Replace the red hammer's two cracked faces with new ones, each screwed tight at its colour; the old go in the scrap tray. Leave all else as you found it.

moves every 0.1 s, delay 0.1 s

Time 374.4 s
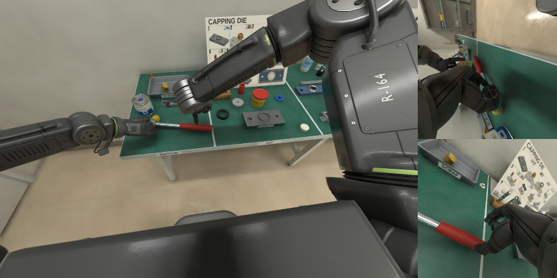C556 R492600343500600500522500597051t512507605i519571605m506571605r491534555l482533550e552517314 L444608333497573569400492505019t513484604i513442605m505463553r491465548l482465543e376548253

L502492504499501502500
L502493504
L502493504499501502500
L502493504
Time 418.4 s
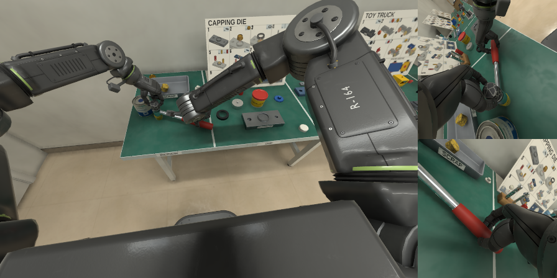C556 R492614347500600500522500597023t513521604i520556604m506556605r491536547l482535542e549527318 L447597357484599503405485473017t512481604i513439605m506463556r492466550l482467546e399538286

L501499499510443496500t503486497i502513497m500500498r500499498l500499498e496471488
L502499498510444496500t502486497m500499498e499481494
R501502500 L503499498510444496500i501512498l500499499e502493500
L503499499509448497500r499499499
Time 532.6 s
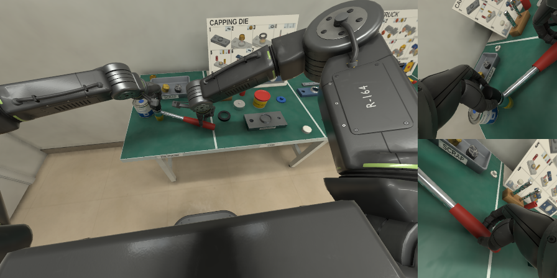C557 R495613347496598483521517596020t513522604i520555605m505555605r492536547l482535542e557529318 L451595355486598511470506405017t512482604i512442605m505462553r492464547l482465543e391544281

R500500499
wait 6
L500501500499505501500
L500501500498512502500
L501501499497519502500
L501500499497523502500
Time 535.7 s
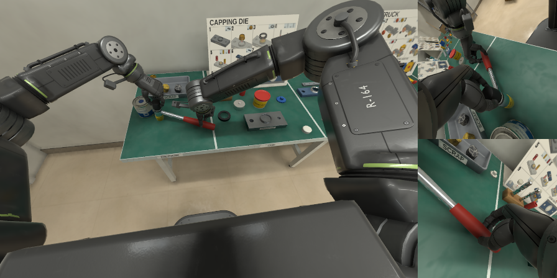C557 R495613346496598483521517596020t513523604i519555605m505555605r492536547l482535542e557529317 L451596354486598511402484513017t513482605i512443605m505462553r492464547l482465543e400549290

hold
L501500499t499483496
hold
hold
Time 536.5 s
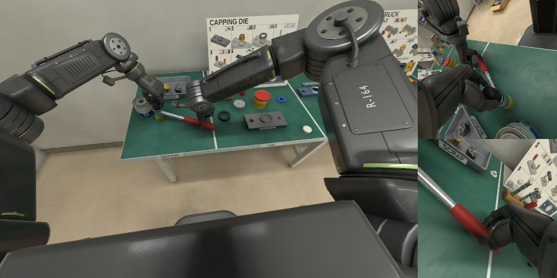C557 R495613346496598483521517596020t513523604i519555605m505555605r492536547l482535542e557529317 L451596354486598511404484525019t513484605i513443606m505462553r492464547l482465543e402549292

L500500499t500501500i500498500
Lt500502500i500497500
L500499499t500505500i500492500m500500502r500500501l500500501
Lm500500505
Lt499502500m500501506r500502505l500502504
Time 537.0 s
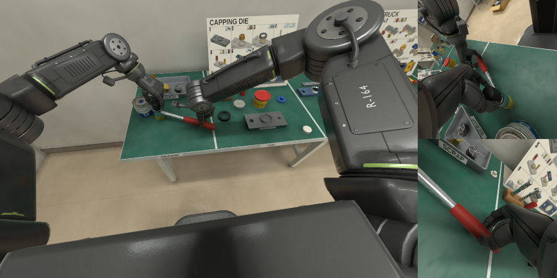C557 R495613346496598483521517596020t513523604i519555605m505555605r492536547l482535542e557529317 L450596354486598511404484525024t513487605i512438605m505462553r492464548l482465543e402549292

Lt499499500m500501506r500501503l500501503
L501499500500498500500m500500504
L501499500501492499500m500500503r500501503l501501503e496495497
L501499500502484498500
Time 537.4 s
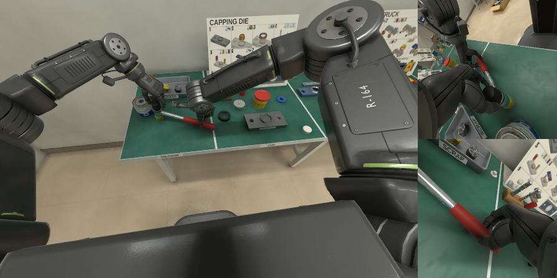C557 R495613346496598483521517596020t513523604i519555605m505555605r492536547l482535542e557529317 L450596354486598511404484524027t513489605i512434605m505464560r492465551l482466547e402549292

L501499499504475497500e484491487
Re501503500 L500500499505467497500r500500502l500500501
L500500499506458496500
L501500499507450494500l500500501
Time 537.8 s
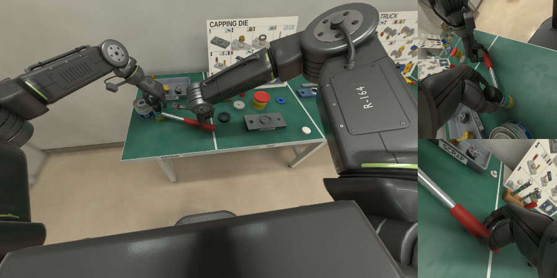C557 R495615346496598483521517596020t513523604i519555605m505555605r492536547l482535542e557530318 L451597354486598511401485502027t513488605i512434605m505463562r492467554l482467549e398548288

L501498499508446493500e479489478
L502498499509444492500
L502498499509443492500
Rt502520494i500490497 L502498499509444492500
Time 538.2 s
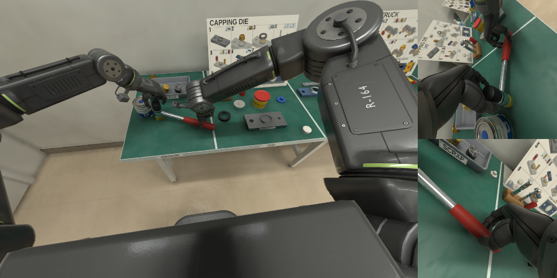C557 R495613346496598483521517596020t513523604i519555605m505555605r492536547l482535542e557529318 L450596355484598510415492447027t513488605i512434605m505463562r492466555l482467550e391545281

L502498500508449493500
L502498501508457494500
L501498501506471496500
hold
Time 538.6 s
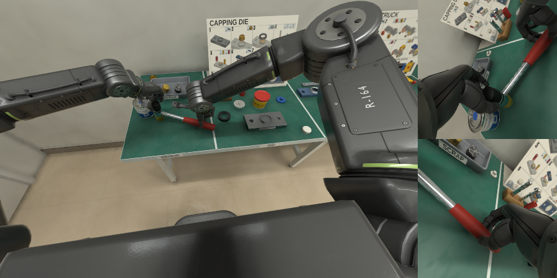C557 R495613346496598483521517596020t513522604i521554605m505555605r492536547l482535542e557529318 L451596355486598510456503410027t513488605i512434605m505463562r492466555l482467550e390544280

L501499500
hold
hold
hold
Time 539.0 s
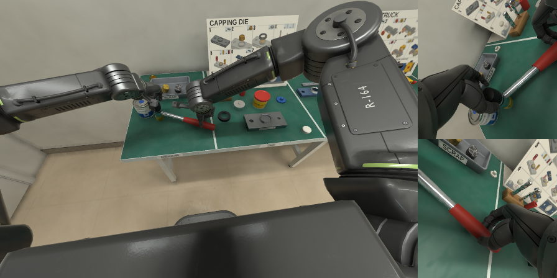C557 R495613346496598483521517596020t513522604i521554605m505555605r492536547l482535542e557529318 L451596355486598511469507405027t512488605i512434605m505463562r492466555l482467550e391544281

hold
Lt500501500i500499500
L500500498t500499500i500501500
Lt500495500i500505500
hold
Lt500495500i500505500
Lt500500499i500505500
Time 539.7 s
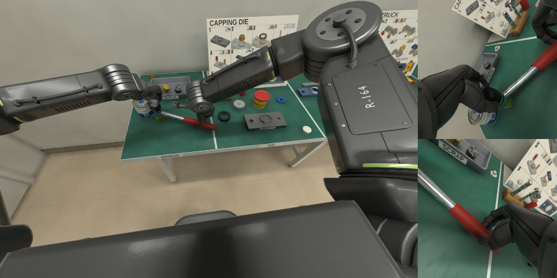C557 R495613346496598483521517596020t513522604i521554605m505555605r492536547l482535542e557529318 L451596355486598511469507405023t513486605i512437605m505463562r492466555l482467550e390544281

Li500505500
Lt500501500i500505500
Li500505500
Lt500499500i500501500
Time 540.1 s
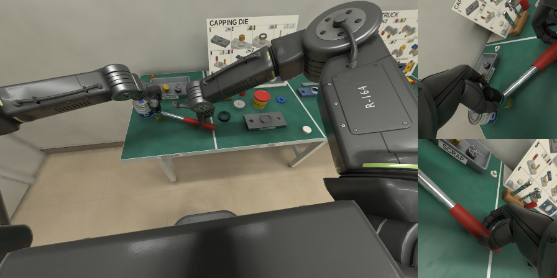C557 R495613346496598483521517596020t513522604i521554605m505555605r492536547l482535542e557529318 L451596355486598511469507405021t512486604i513442606m505463562r492466555l482467550e390544281

Lt501493499i501505499l500500499
Lt501490499i501507498m500500497r500500498l500500498
Lt501493499i501506498
Lt500492499i501507498r500500497l501500498
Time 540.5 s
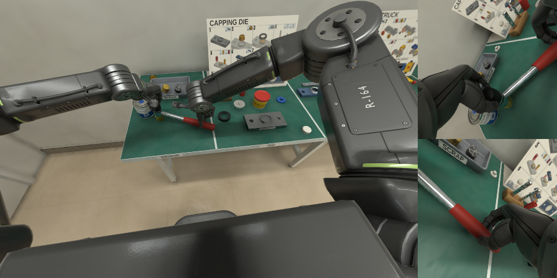C557 R495613346496598483521517596020t513522604i521554605m505555605r492536547l482535542e557529318 L451596355486598511469507405019t513485604i513443605m505463561r492466555l482467549e390544281

Rt503521493 Lm500500497l501500498
Lr500500498
Lt500492499m500500497r500500498l500500498
Li500508499m500500498r500500498
Lt500491499m500500498
L501499500499506501500i501509498m500499498r500499498l500499499
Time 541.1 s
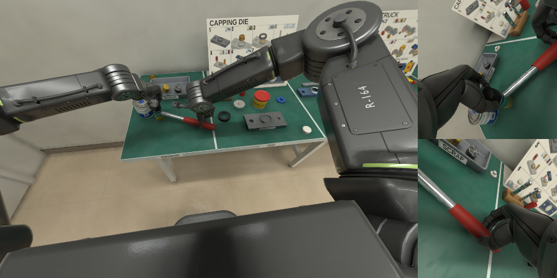C557 R495613346496598483521517596020t513522604i521554605m505555605r492536547l482535542e557529318 L451596355486598511469507405019t513485605i513444605m506463556r492467551l483467546e390544281

L501499500497516502500l500499499
L501500499495529504500t501490498l500499499
L500500498494540505500m500500499r499499499l500499499
L500500498494548505500r499499499l500499499
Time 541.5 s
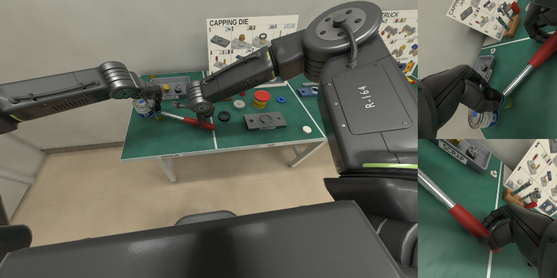C557 R495613346496598483521517596020t513522604i521554605m505555605r492536547l482535542e557529318 L451596355486598510456503410019t513485605i513444605m506462554r492466549l482466545e390544280

L500499499493551504500t500489498i502511497l500499499
L500499500493552504500t499488498i502513497r500499499l500499499
L501499500493553504500t499486497i502514496r500499499
L501499499493554505500t498486497r500499499e521508522
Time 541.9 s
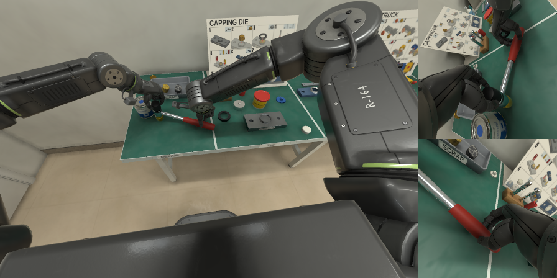C557 R495613346496598483521517596020t513522604i521554605m505555605r492536547l482535542e557529318 L451596354485598510417493444018t514484604i513444606m506463553r491465548l482465543e390544281

L501499499493554505500
L501499498493550504500e530501527
Re500501500 L501499498493544504500e530494525
R501500499 L501499498495533503500
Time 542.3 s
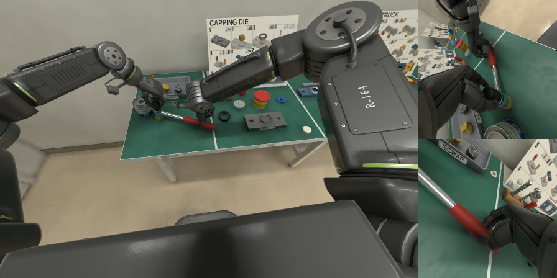C557 R495613346496598483521517596020t513523604i521555605m506555605r492536547l482535542e557529318 L451596354486598511401486498018t514483604i512444606m506463553r491464547l482465543e397547288

L501499499497520502500
hold
hold
hold
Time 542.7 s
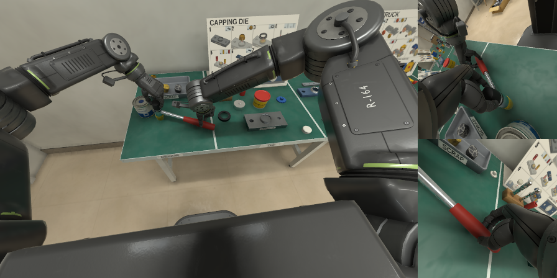C557 R495613346496598483521517596019t513523604i521555605m505555605r492536547l482535542e557529317 L450596354487598511405484527018t513484604i512444605m506463553r491464547l482465543e403545292

hold
Lt498487497
Lt499494499i501506498
Lt501500500i500499500
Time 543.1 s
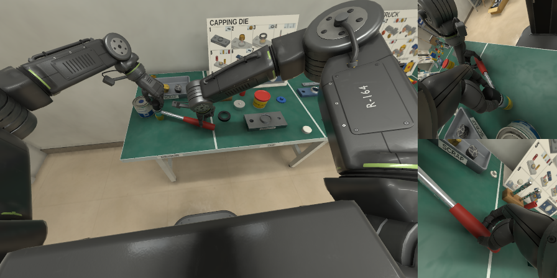C557 R495613346496598483521517596019t513523604i521555605m505555605r492536547l482535542e557529317 L450596354486598511405484527018t513484604i512444605m506463553r491464547l482465543e403545292

Lt500501500
Lt500501500i500498500
Lt500502500i500498500
Lt500503500i500497500
Lt499507500i500490500m500501504r500501503l500500502
Lt499505500m500500505l500502504
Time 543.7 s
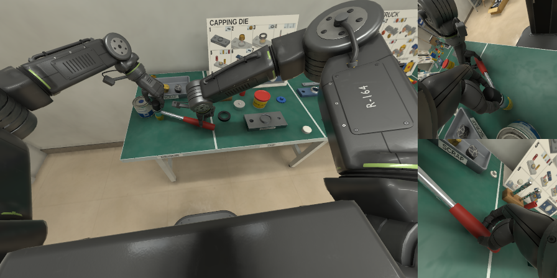C557 R495613346496598483521517596019t513523604i521555605m505555605r492536547l482535542e557529317 L451596354486598511405484528023t514487604i512441605m506463553r491464547l482465543e403545292

Lt499502500i500494500m500500505r500502506l500501503
Lt499498500m500500505r500501504l501502504
L501499499501496500500t500497500r500500503e499494499
L501499500502488499500m500500503r500500502
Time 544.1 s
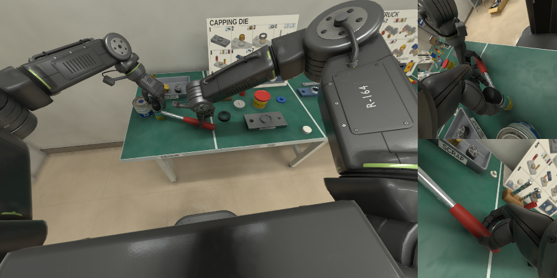C557 R495613346496598483521517596019t513523604i521555605m505555605r492536547l482535542e557529317 L451596354486598511405484528031t513491604i512432605m506463559r492466553l482466547e403545292

L500499500503479498500r500500502l500500502e488491489
Ri498489496m499493498 L500499499504470497500
L500500499505461496500
L501499500507453494500
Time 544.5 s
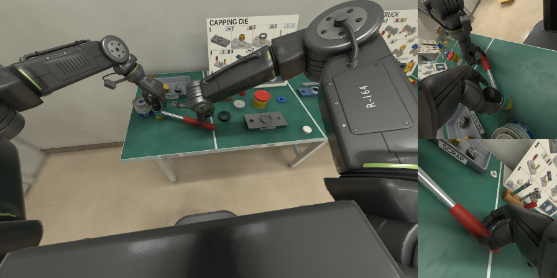C557 R495613346496598483521517596019t513523604i521555605m505555605r492536547l482535542e557529317 L451596354485598511402484509029t513489604i512432606m506463562r492466555l482467550e400542289

L501499500508447494500e479482477
L501499499509443493500
L501498499509442493500
L502499499510442492500
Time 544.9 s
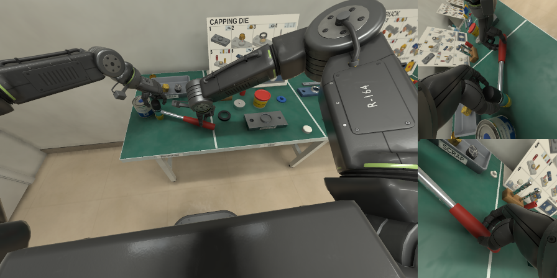C557 R495612346496598483521517596019t513523604i521554605m505555605r492536547l482535542e557528317 L450596354484598510411490455029t513489604i512432606m506463562r492466555l482467550e393537282

L503498499510446492500
L503498500509451493500e505494504
L502498501507463495500
hold
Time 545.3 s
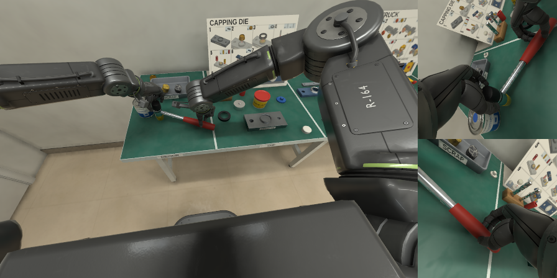C557 R495613346496598483521517596019t513523604i521554605m505555605r492536547l482535542e557529318 L451596354485598510451501413029t513489604i512432606m506463562r492466555l482467550e392532280

L501498500503489498500
hold
L501499499t500495500i500505500
L501500499500500500500
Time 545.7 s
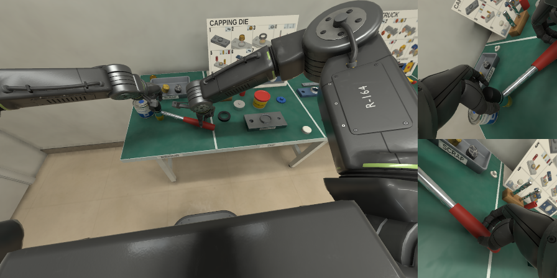C557 R495613346496598483521517596019t513523604i521554605m505554605r492536547l482535542e557529317 L451596355486598511470506405029t513489604i512432606m506463562r492466555l482467550e393533281

Lt500495500i500505500
Lt500496500i500506500
Lt500496500i500506500
Lt500496500i500506500
